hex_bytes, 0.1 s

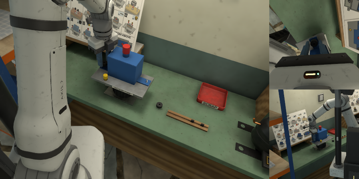R -88 516 642, 0 100 0, 69 0 72, 32. Base. Camera 648, 5 72 69, 100 -8 0

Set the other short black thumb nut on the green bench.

8008008008027FF95FD2E800800800
